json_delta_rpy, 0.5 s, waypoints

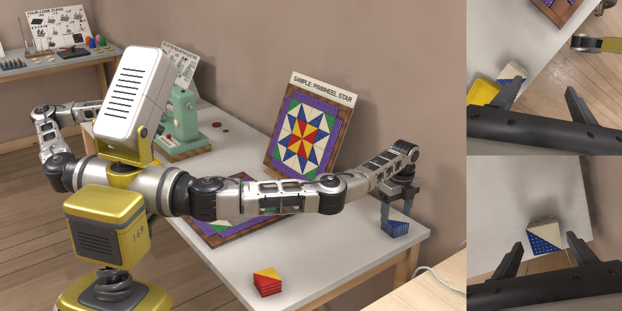R 410 -654 839, 0 0 -100, 73 -69 0, 74. L 369 181 902, 0 0 -100, -99 17 0, 74. Base. Camera -831 -671 1658, 82 35 -46, 37 -93 -4

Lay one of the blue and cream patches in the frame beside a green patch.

{"right": {"position": {"x": 0.1, "y": -1.8, "z": -11.7}, "rotation": {"roll": -0.1, "pitch": 0.5, "yaw": -0.4}}, "left": {"position": {"x": 0.1, "y": 0.9, "z": -0.1}, "rotation": {"roll": 0.1, "pitch": 0.4, "yaw": -0.2}}, "base": {"forward": 0.0, "left": -0.1, "turn_left": 0.0}}
